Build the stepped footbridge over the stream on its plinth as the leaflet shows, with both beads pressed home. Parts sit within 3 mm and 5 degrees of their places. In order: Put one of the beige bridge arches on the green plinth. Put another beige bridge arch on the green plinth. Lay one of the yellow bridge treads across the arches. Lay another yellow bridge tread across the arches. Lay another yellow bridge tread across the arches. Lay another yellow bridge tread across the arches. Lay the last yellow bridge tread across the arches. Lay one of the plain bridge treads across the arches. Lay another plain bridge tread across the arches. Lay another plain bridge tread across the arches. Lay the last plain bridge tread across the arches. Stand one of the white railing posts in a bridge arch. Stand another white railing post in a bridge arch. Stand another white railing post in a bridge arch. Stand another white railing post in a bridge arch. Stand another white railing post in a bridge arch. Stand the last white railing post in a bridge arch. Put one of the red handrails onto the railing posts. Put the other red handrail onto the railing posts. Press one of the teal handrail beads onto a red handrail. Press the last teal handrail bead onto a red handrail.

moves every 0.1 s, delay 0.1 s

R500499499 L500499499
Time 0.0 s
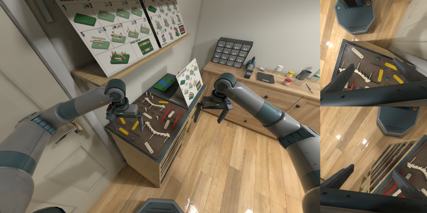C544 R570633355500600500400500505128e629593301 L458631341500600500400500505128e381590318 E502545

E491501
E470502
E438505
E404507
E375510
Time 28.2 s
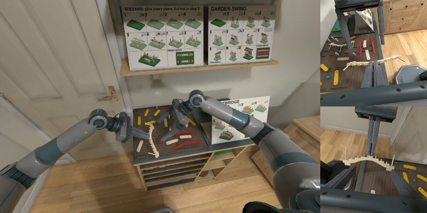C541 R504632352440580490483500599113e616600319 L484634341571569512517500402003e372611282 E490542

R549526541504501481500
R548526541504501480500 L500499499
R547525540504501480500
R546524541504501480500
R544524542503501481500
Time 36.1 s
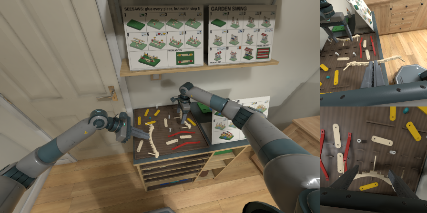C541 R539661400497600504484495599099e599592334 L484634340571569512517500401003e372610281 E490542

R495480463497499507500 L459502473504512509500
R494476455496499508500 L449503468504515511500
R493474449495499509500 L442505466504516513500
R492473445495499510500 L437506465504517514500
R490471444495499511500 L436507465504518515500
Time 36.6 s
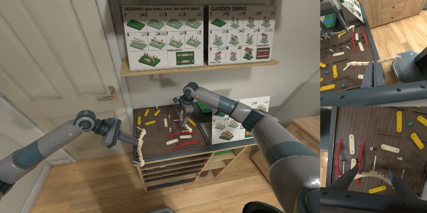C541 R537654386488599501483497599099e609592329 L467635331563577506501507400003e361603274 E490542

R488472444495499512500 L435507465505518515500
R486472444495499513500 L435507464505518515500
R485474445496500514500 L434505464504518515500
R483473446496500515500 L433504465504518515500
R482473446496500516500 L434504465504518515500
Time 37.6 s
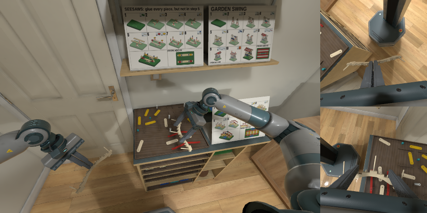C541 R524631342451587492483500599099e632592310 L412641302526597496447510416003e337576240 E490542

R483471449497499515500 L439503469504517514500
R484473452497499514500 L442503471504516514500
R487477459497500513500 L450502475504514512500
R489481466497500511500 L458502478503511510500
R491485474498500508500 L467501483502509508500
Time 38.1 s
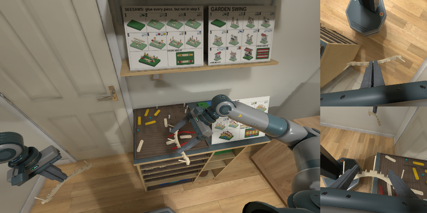C541 R518621325437577489483500598099e638591304 L390642292508600498430504429003e334565227 E490542

R493488480499500506500 L475500487502507506500
R496492487499500504500 L484500492
hold
R500498496
hold
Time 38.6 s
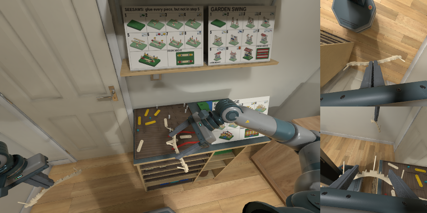C541 R515617318430571488483500599099e640591300 L380643288500600500423500436003e333558219 E490542

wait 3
R501499499
R502500499
hold
hold
R501499499
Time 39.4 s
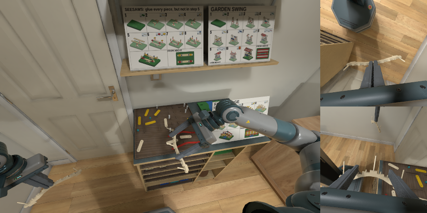C541 R515617317430571488483500599099e640591300 L380643288500600500423500436003e333558219 E490542

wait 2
B501498499
B503493496
B507486491
B511478485
B515470480
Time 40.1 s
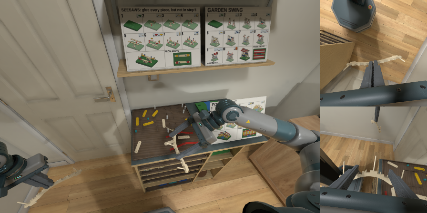C541 R516617318431571488483500599099e642591301 L381643288501600500423501436003e334558220 E490542

B518463476
B520456472
B523451468
B525446464
B527442461
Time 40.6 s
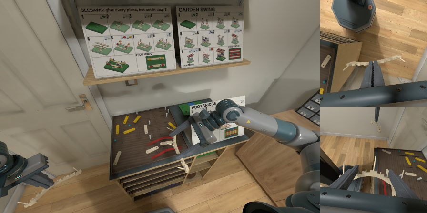C541 R516617318430571488483500599099e641591300 L381643288500600500423501436003e333558219 E490542

B528438459
B529436458
B530434457
L501498498 B530434456
B530434457
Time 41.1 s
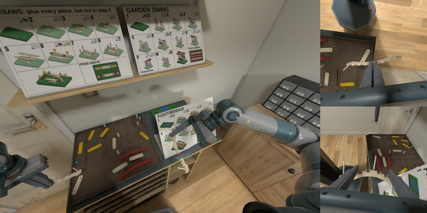C541 R515617317430571488483500599099e640591300 L380643287500600500423500436003e333558219 E490542

B529436458
B528438459
B527442461
B525446465
B523451468
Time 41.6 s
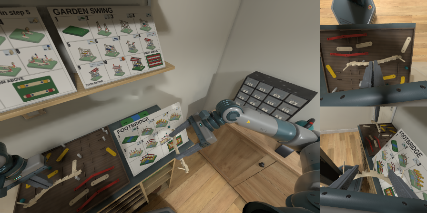C541 R515617317430571488483500599099e640591299 L380643287500600500423500436003e332557218 E490542

B520457471
B517463475
B514470480
B511478486
B507486491
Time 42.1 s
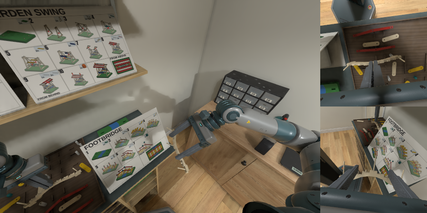C541 R515617317430570488483500599099e638591299 L380642287500600500423500436003e331557216 E490542

B504493495
hold
hold
hold
hold
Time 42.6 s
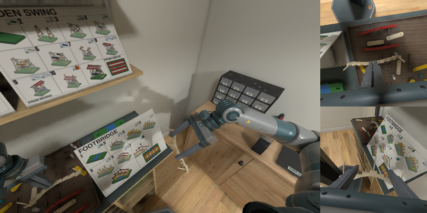C541 R515617317430571488483500599099e641591300 L380643288500600500423500436003e333557219 E490542

hold
hold
hold
hold
E505499
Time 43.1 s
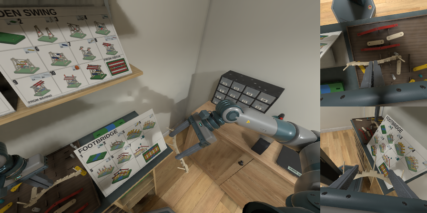C541 R515617317430571488483500599099e640591300 L380643288500600500423500436003e333558219 E490542

E524497
E555493
E590490
E618486
E633485
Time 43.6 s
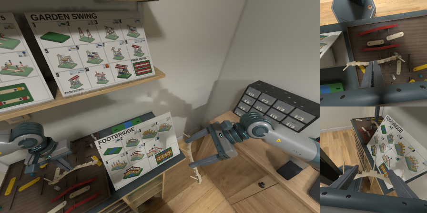C539 R536617311429571505507500600099e653592264 L397643314500600500410500456003e335558259 E504540

E632485
E616487
E587490
hold
hold
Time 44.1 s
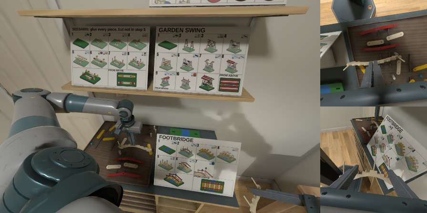C535 R576619272446571546565500576099e643593165 L467645357500600500402500518003e384560350 E540536

hold
hold
hold
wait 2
L504504505
L509510511
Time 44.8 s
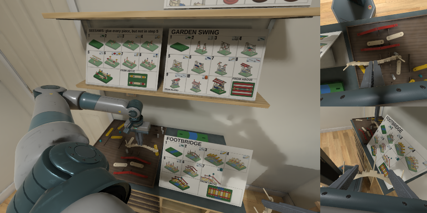C535 R578619270447571547567500574099e641593161 L471645358500600500402500521003e387560353 E542536

L516518519
L521523526
L529526533501501500500
L534524538
L539518539501501500500
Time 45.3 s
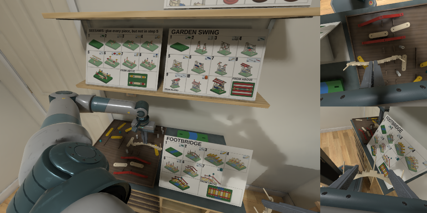C535 R578619270447571547567500574099e641593161 L479653368500600499402500521003e394568357 E542536

L540512536
L537506530
L531504524
L524502519
L518502514
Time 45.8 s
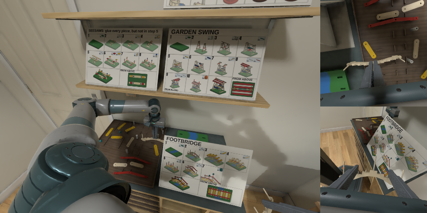C535 R577619270447571547567500574099e641593161 L494658382500600499402500522003e411582364 E542536

L511500508
hold
hold
hold
hold
hold
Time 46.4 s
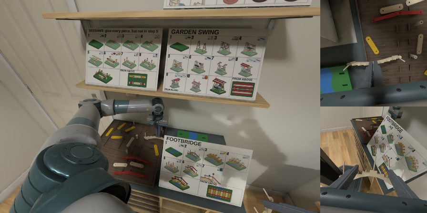C535 R577619270447571547567500574099e641593161 L497658384500600500402500522003e414584365 E542536

L509500502
L520500504
L535500507
L546499508
L555499507
L561498505500500500500
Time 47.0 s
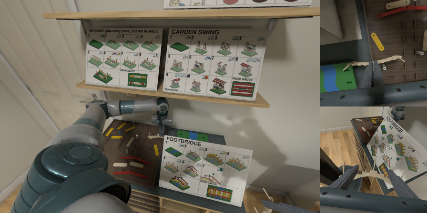C535 R577619270448571547567500574099e641593161 L506659386500600500402500522003e423588367 E542536

L565498501
L566499499500500501500
L567500501
L566501505
L564501511
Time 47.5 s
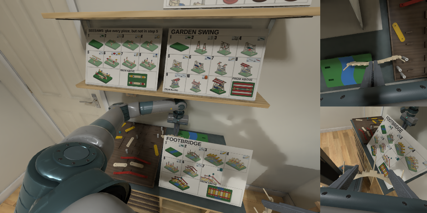C535 R577619270447571547567500574099e641593161 L531659387499600499402499522003e448594371 E542536

L559501515
L551500515501501499500
L541500513
L531500511
L524501509
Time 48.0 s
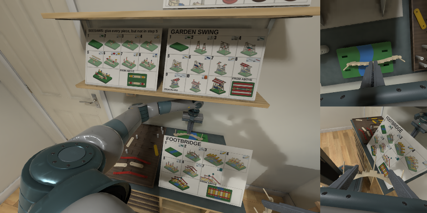C535 R577619270447571547567500574099e640593161 L554660392499600498403499522003e473594370 E542536

L518502506
L514502504
L508501502
hold
hold
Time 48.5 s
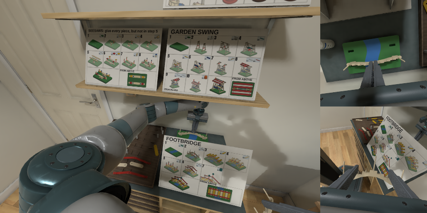C535 R577619270447571547567500574099e640593161 L562661395499600499403499523003e482593369 E542536

hold
L500499504
L500500507499500500500
L501501509
L501502508
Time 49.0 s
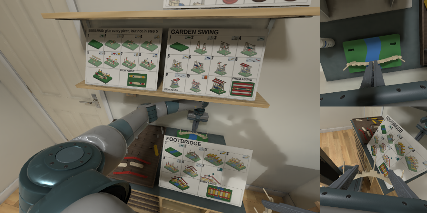C535 R577619270447571547567500574099e640593161 L563661397499600498403499523003e483592369 E542536

L501502506
L500501504
hold
hold
L499499500
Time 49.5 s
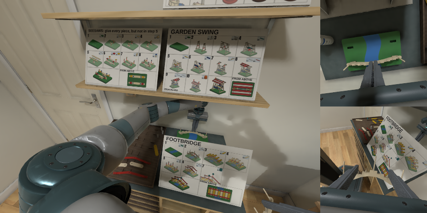C535 R577619270447571547567500574099e640593161 L563662398499600498403499523003e484592368 E542536

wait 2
L499500500500500499500
hold
L498502500
L498502499
L498503499
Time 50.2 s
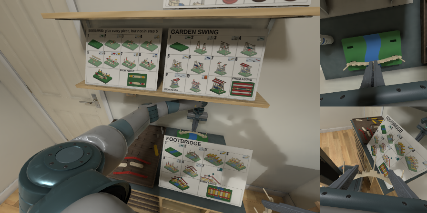C535 R577619270447571547567500574099e640593161 L563662399500600498403500523003e484592368 E542536

L499503499
hold
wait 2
L499501499
L499500499
L499499499
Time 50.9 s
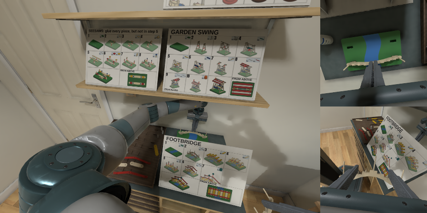C535 R577619270447571547567500574099e640593161 L563662399500600499403500523003e484592369 E542536

hold
hold
L499498498
L499497499
L499497499
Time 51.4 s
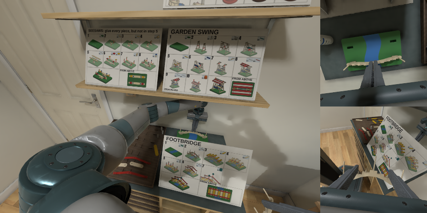C535 R577619270447571547567500574099e640593161 L563662398500600498403500523003e484592368 E542536

hold
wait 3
L499500499
hold
hold
L499500499
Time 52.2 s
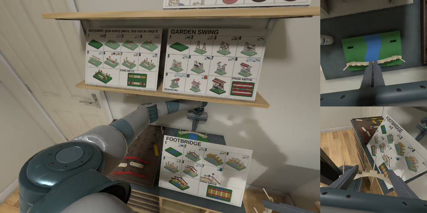C535 R577619270447571547567500574099e640593161 L563662398500600498403500523003e484592368 E542536

hold
L499501499
hold
L499501500
L498501500
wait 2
L498499500
L498498500
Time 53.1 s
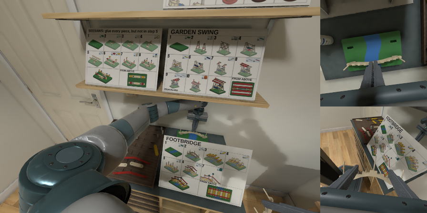C535 R577619270447571547567500574099e640593161 L563662398500600498403500523003e484592368 E542536

hold
hold
hold
L499498499
hold
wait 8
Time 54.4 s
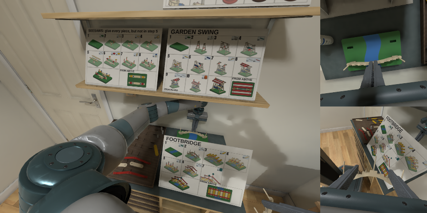C535 R577619270447571547567500574099e640593161 L563662398500600498403500523003e483592368 E542536

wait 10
L500500500
hold
hold
L499499500
hold
L499499500
hold
hold
L499499499
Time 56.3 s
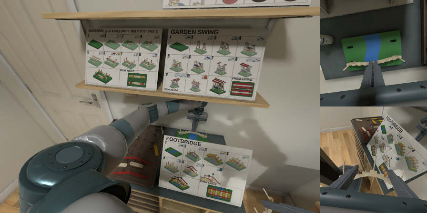C535 R577619270447571547567500574099e640593161 L563662399500600498403500523003e484592368 E542536

hold
hold
L499500500
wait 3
L500499499
hold
L499499498
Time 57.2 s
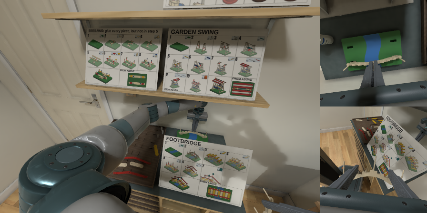C535 R577619270447571547567500574099e640593161 L564662399500600498403500523003e484592368 E542536

hold
L497500499
hold
hold
hold
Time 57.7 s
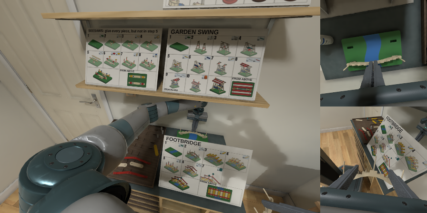C535 R577619270447571547567500574099e640593161 L563662398500600498403501523003e483592368 E542536

L499500499
hold
L499501499
hold
hold
L499500500500500500500
L499499500500500499500
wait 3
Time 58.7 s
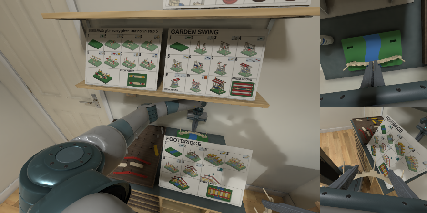C535 R577619270447571547567500574099e640593161 L563663399501600498403501523003e483593368 E542536

L499498499500501500500
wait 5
L499500500
hold
hold
L499500499
hold
hold
